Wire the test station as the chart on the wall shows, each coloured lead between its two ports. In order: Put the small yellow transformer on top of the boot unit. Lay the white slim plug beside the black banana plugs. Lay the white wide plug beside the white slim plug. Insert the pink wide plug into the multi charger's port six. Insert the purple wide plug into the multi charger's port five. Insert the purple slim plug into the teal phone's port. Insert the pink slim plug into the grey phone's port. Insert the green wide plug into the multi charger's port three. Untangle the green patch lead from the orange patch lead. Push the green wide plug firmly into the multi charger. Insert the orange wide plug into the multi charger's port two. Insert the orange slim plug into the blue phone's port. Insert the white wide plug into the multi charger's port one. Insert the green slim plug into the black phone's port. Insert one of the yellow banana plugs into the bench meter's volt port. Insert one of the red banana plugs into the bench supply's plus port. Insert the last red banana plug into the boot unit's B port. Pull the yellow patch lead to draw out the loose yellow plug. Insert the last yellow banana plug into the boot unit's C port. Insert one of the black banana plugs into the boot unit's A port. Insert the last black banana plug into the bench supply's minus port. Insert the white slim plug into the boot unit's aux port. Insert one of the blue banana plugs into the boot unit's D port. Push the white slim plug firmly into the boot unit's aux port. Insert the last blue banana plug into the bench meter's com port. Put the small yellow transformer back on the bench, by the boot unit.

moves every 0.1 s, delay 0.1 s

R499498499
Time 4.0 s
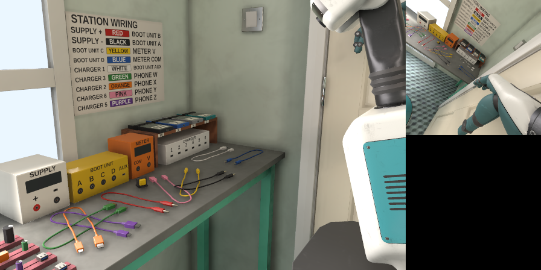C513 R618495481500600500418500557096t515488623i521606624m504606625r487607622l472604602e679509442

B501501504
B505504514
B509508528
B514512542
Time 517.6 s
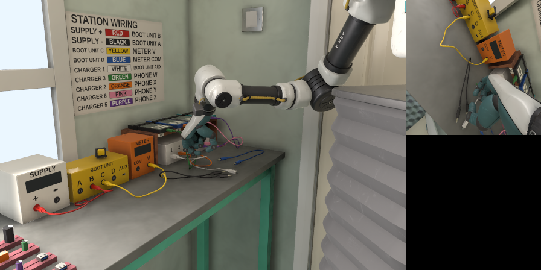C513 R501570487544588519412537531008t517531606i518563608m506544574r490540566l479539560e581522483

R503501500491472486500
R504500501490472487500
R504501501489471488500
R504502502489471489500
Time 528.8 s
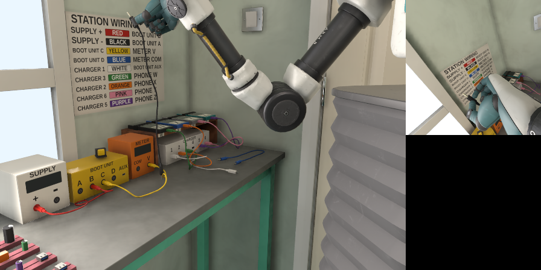C513 R457481466412547512509490599000t518535607i519557608m506545565r490542558l479541553e543527438

hold
hold
hold
hold
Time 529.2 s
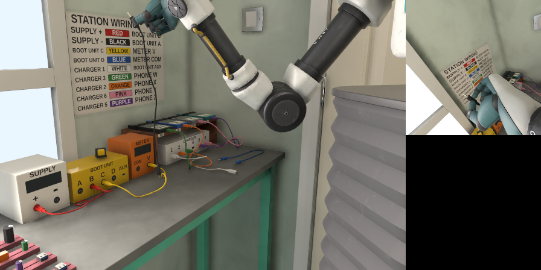C513 R457481466412547512509490599000t518535607i519557608m506545565r490542558l479541553e543527438

hold
hold
hold
hold
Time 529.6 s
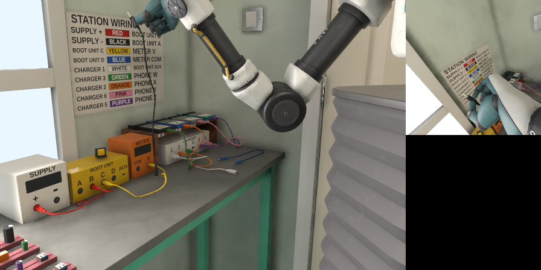C513 R457481466412547513509490599000t518535607i519557608m506545565r490542558l479541553e543527438

hold
hold
hold
hold
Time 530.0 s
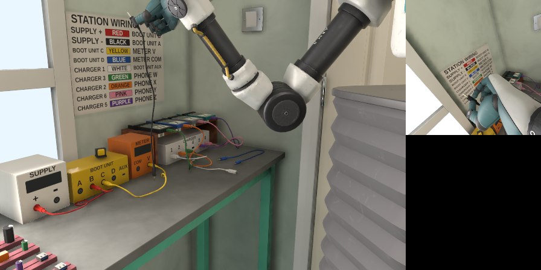C513 R457481466412547512509490599000t518535607i519557608m506545565r490542558l479541553e543527438

hold
hold
hold
B501501501
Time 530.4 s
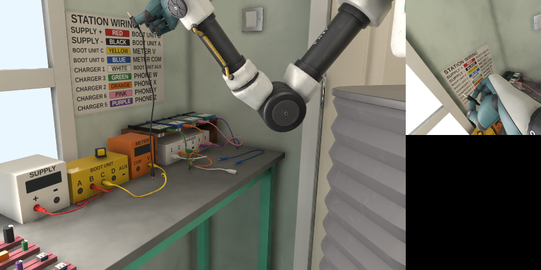C513 R457481466412547512509490599000t518535607i519557608m506545565r490542558l479541553e543527438

B507508505
B515520511
B524532518
B530541524
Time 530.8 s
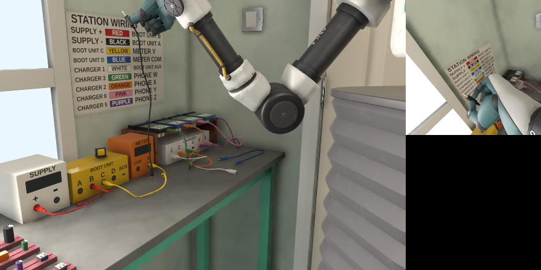C513 R454481459412546510506490599000t518535607i519557608m506545565r490542558l479541553e540527432

B534546527
B535548527
R502499502 B533544525
B527536521
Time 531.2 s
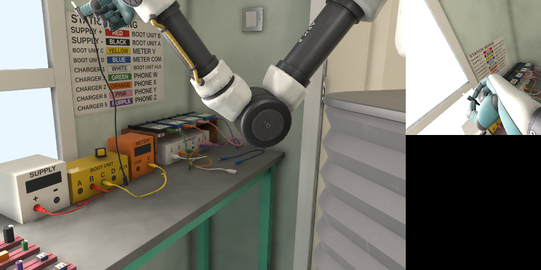C513 R437481422412547504499489599000t518535607i519557608m506545565r490542558l479541553e527527406

B520526516
Rt500503499i501496498 B511514509
hold
hold
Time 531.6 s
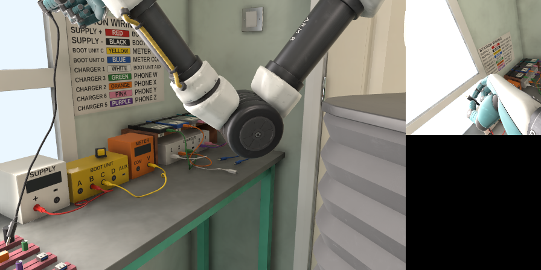C513 R431481404411547501495489599000t518535607i519556608m506545565r490542558l479541553e520527391

hold
hold
hold
hold
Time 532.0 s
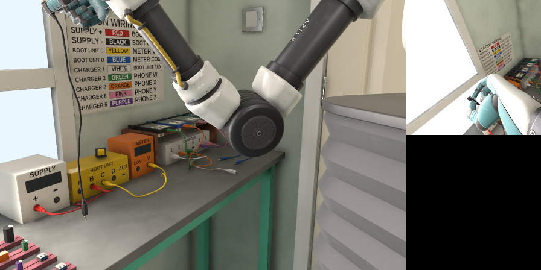C513 R431481407411546500495490599000t518535607i519556608m506545565r490542558l479541553e520527391

hold
hold
hold
hold
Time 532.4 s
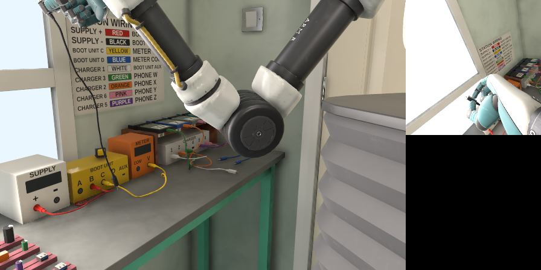C513 R431481406411547500495490599000t518535607i519556608m506545565r490542558l479541553e520527390

hold
hold
hold
hold
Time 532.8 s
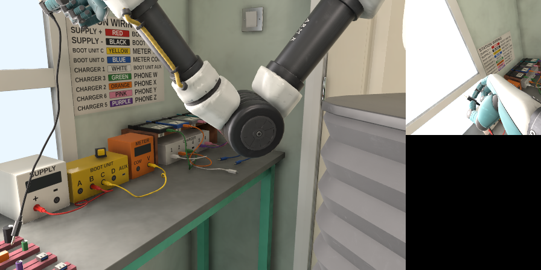C513 R431481406411547500495490599000t518535607i519556608m506545565r490542558l479541553e520527390

hold
hold
hold
hold
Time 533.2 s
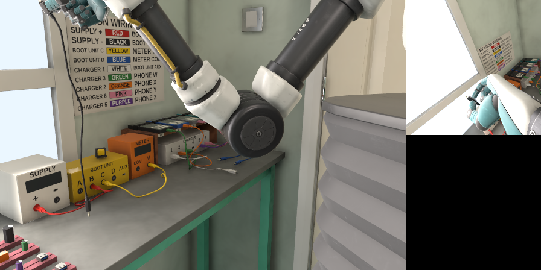C513 R431481406411547500495490599000t518535607i519556608m506545565r490542558l479541553e520527390

hold
hold
hold
hold
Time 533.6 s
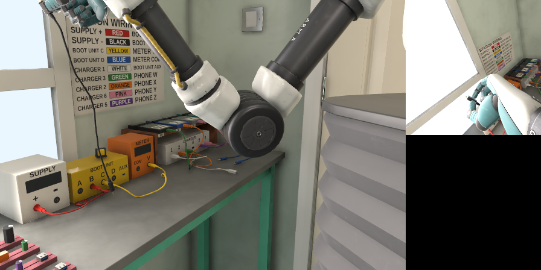C513 R431481406411547500495490599000t518535607i519556608m506545565r490542558l479541553e520527390

hold
hold
hold
hold
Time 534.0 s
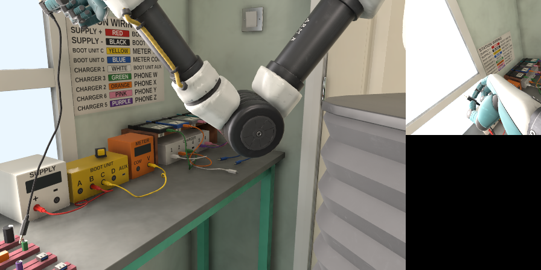C513 R431481406411547500495490599000t518535607i519556608m506545565r490542558l479541553e520527390

hold
hold
hold
hold
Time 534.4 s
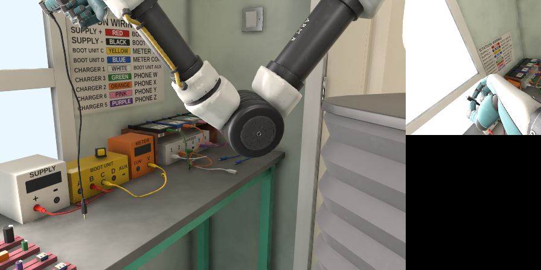C513 R431481406411547500495490599000t518535607i519556608m506545565r490542558l479541553e520527390

hold
hold
hold
hold
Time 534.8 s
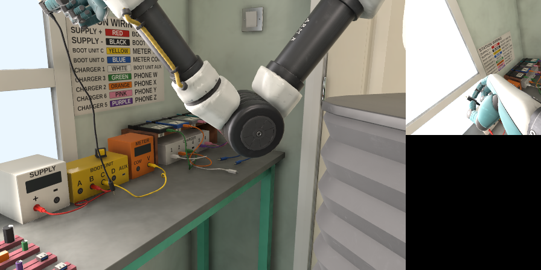C513 R431481406411547500495490599000t518535607i519556608m506545565r490542558l479541553e520527390

hold
hold
hold
hold
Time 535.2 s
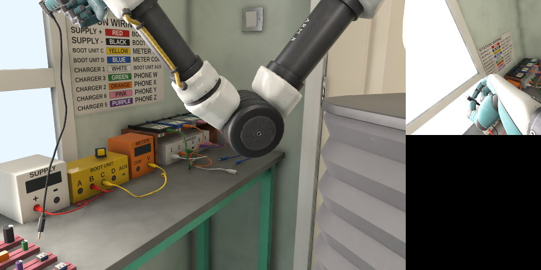C513 R431481406411547500495490599000t518535607i519556608m506545565r490542558l479541553e520527390

hold
hold
hold
hold
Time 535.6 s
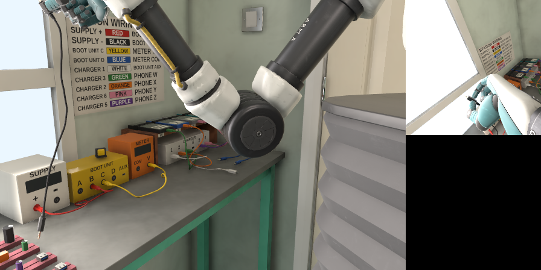C513 R431481406411547500495490599000t518535607i519556608m506545565r490542558l479541553e520527390

hold
hold
hold
hold
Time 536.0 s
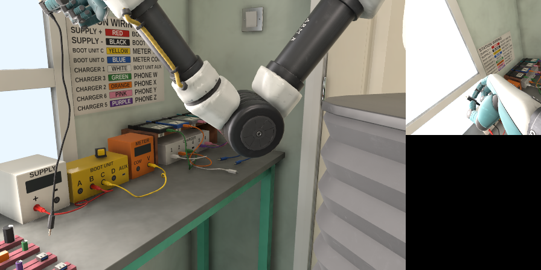C513 R431481406411547500495490599000t518535607i519556608m506545565r490542558l479541553e520527390

hold
hold
hold
hold
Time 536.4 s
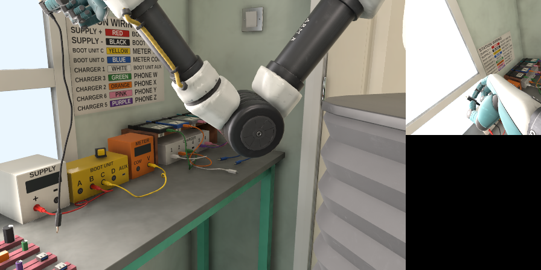C513 R431481406411547500495490599000t518535607i519556608m506545565r490542558l479541553e520527390

hold
hold
hold
hold
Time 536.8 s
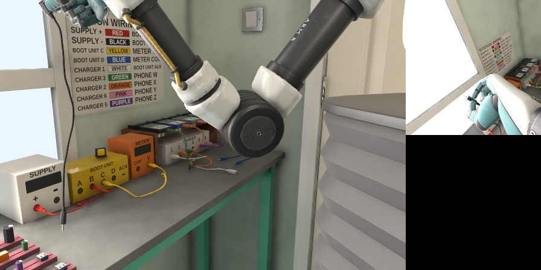C513 R431481406411547500495490599000t518535607i519556608m506545565r490542558l479541553e520527390

hold
hold
hold
hold
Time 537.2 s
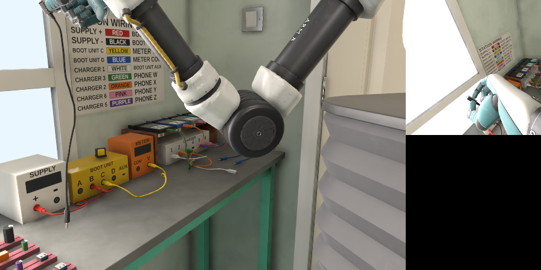C513 R431481406411547500495490599000t518535607i519556608m506545565r490542558l479541553e520527390

hold
hold
hold
hold
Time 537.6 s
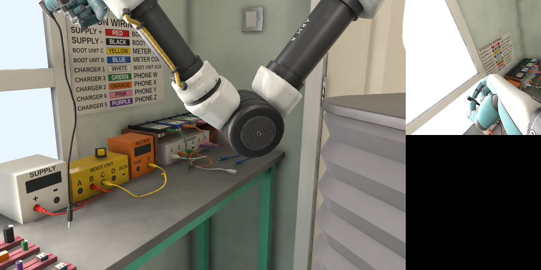C513 R431481406411547500495490599000t518535607i519556608m506545565r490542558l479541553e520527390

hold
hold
hold
hold
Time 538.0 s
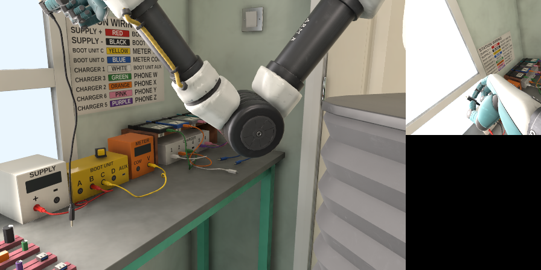C513 R431481406411547500495490599000t518535607i519556608m506545565r490542558l479541553e520527390

hold
hold
hold
hold
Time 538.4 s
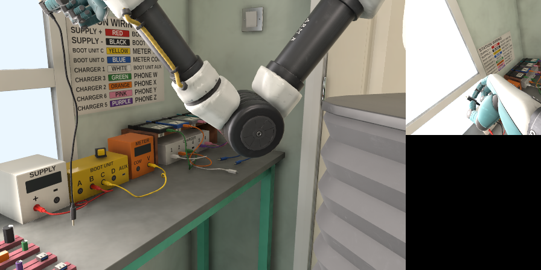C513 R431481406411547500495490599000t518535607i519556608m506545565r490542558l479541553e520527390

hold
hold
hold
hold
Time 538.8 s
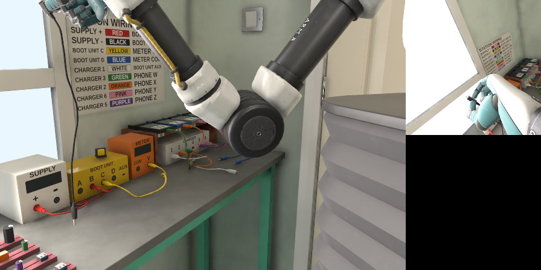C513 R431481406411547500495490599000t518535607i519556608m506545565r490542558l479541553e520527390

hold
hold
hold
hold
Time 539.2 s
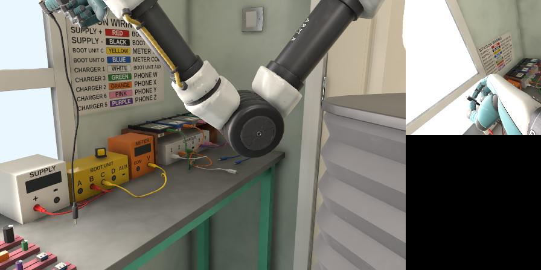C513 R431481406411547500495490599000t518535607i519556608m506545565r490542558l479541553e520527390

hold
hold
hold
R503506500500504499500
R505515501500507497500
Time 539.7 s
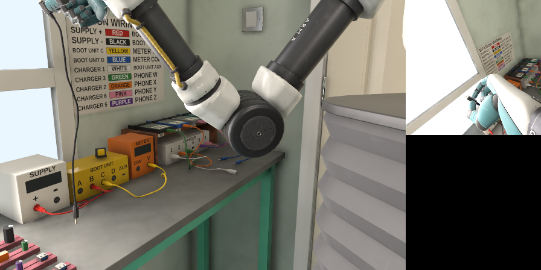C513 R431481406411547500495490599000t518535607i519556608m506545565r490542558l479541553e520527390

R511528504500509493500
R517536508500508490500
R523541513500503487500
R526541516499498486500
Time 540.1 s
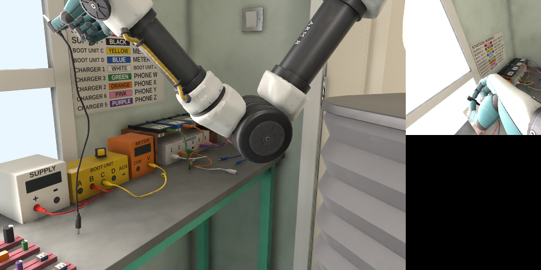C513 R435492408416553509504490599000t518535607i519556608m506545565r490542558l479541553e524530389

R529539519499494485500
R530538520500493485500t500504497i500497498
R529538520501493485500t500505497i500496498m500500499l500501499
R527539519501494485500i501497498r500501499
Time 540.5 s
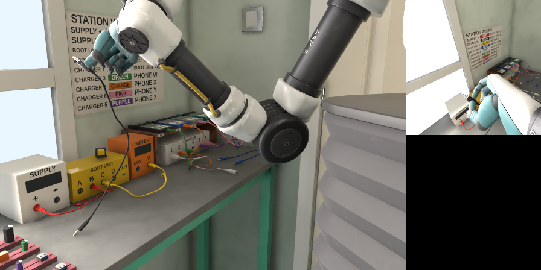C513 R445509416427568505497490599000t518535607i519556608m506545565r490542558l479541553e536534406

R525539519501496485500t500504498i501497498
R524540519501498485500
R525541520501499485500
R525543521501499485500m500500501l500499501
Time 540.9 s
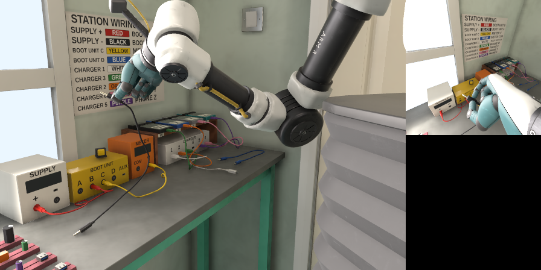C513 R455525424442581502489489599000t517535606i519556608m506545564r490543557l478542552e549531426

R523544521502500485500i500496498
R519545519502501486500t500505498m500500499l501500500
R511548516501502488500l500501499
R502550513501503490500t501504498i501497498m500500499
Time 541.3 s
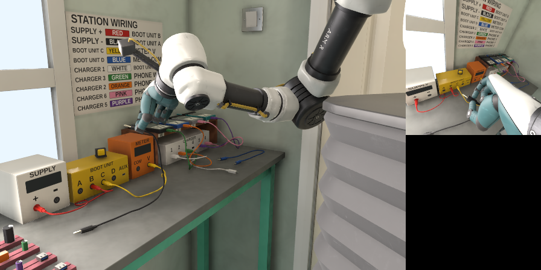C513 R465543433458591504486489598000t517535606i519556608m506545565r490543557l478541552e558525438

R490550509501505492500m500500501
R480548506501508494500i501496498
R469543504500510497500t500505498m500501500l501500500
R463537502500511498500t500506497i501495497m500500499r499500499
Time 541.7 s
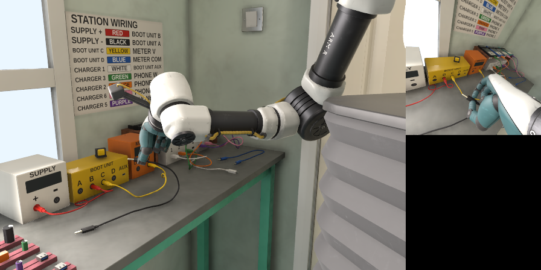C513 R463563438470595507492490599000t518535607i519556607m506545564r490543557l478542552e557531428

R460530500500511499500t500507497i501494497
R462523499501510500500t501508496i501493496m500500499
R471515499501507501500l500500499
R480508499500505501500i501492496
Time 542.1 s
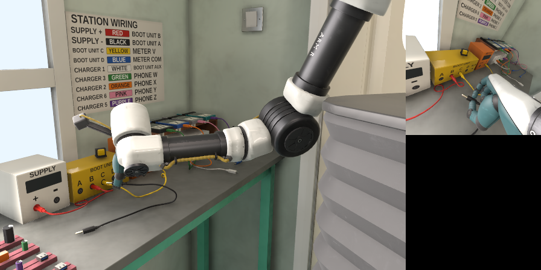C513 R449576438473596511505490599000t518535607i519556608m506545563r490543556l478542551e541534413

R490503499
Rt500506497i501495497
Rt500504498i501497498
Rm500500501r500500501l501500501
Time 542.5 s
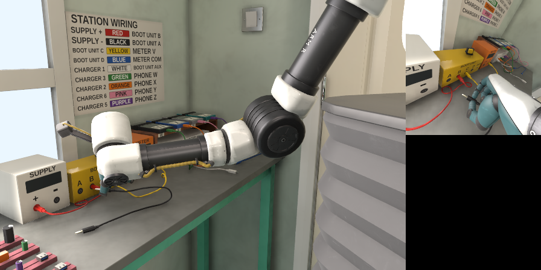C513 R443579438474596512510490599000t518535607i519556608m506545563r489543556l478542551e534533408

hold
Rm500499502
hold
R500497499
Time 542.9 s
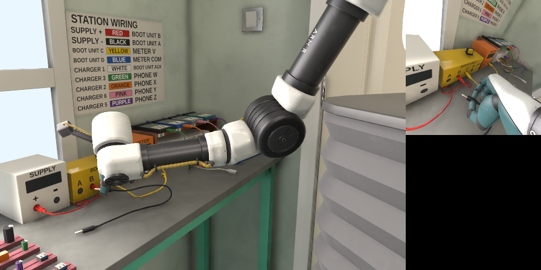C513 R443579438473596512510490599000t518535607i519556607m506545564r490543557l478542552e534533408

hold
hold
Rr500499501l500499501
hold
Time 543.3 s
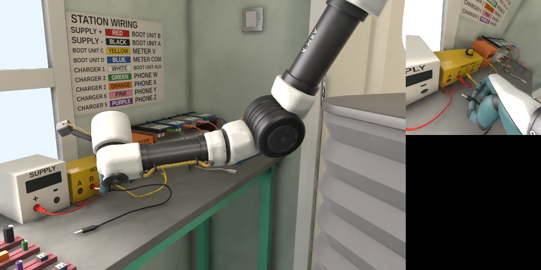C513 R443579438473596512510490599000t518535607i519556607m506544565r490543557l478542552e534532408

hold
hold
R501499500
R503499501 B501500500
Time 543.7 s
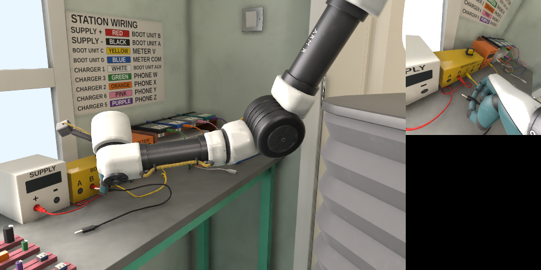C513 R443579438473596512510490599000t518535607i519556607m506544565r490542558l478541553e534532408

R505498502 B503500501
R506498503 B505500502
R508498503500501500500 B506500503
R510499504 B507500503
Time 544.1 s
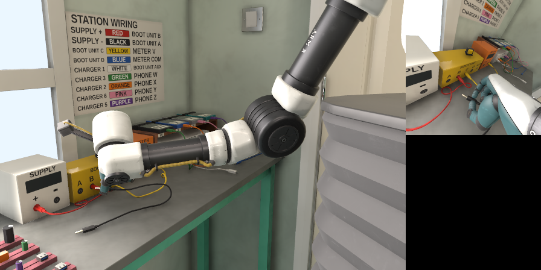C513 R443579438473596512510490599000t518535607i519556607m506544565r490542558l478541553e534533409

R513498506501501500500 B509500504
R515499508 B511500505
R516498509500501500500 B512500505
R517499509500502499500 B513500505
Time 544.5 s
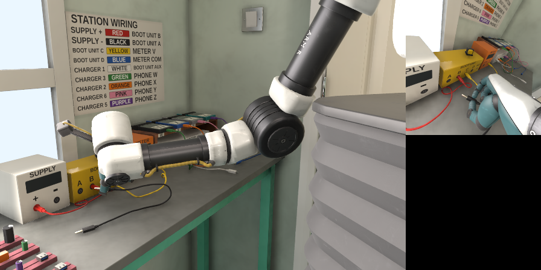C513 R443579438473595513510489599000t518535607i519556607m506544565r490542558l478541553e534533411

R519499510 B514500506
R520499510500502500500 B515501507
R521498511 B516501507
R522498511500501500500 B516500507
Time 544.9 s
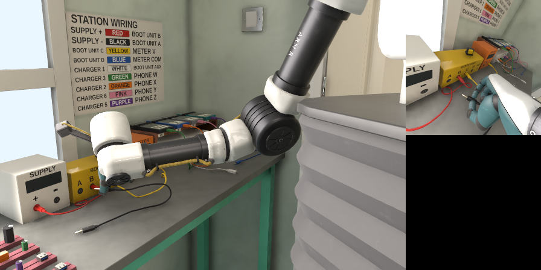C513 R443579438474596513510489599000t518535607i519556607m506544565r490542558l478541553e533533414

R523498512500501500500 B517500507
R523499513500502500500 B517500507
R523499513 B517500507
R522498512500502499500 B517500507
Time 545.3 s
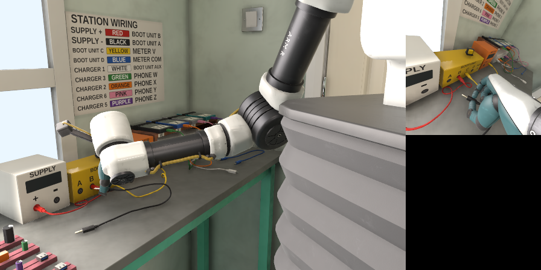C513 R443579438473595513510490599000t518535607i519556607m506544565r490542558l478541553e533531419

R523498512 B517500507
R521498511500502500500 B516500507
R521499511 B515501507
R520499510500502500500 B514501507
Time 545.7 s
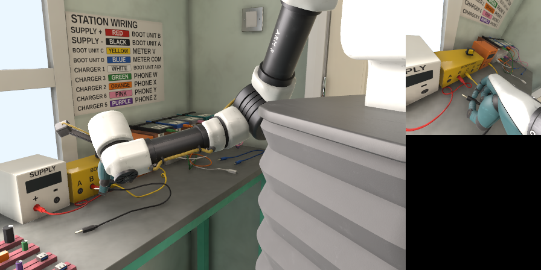C513 R442579438474596513510490599000t518535607i519556608m506544565r490542558l478541553e531527424

R519498509 B513500506
R517498509 B513500505
R515498509500501500500 B511500504
R513499507 B510500504
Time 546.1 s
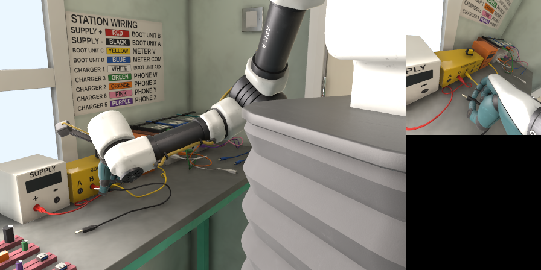C513 R443579438473596513510490599000t518535607i519556608m506544565r490542558l478541553e529522429

R512499505 B508500504
R509498504 B507500503
R507498503 B505500502
R505499501500501500500 B504500501
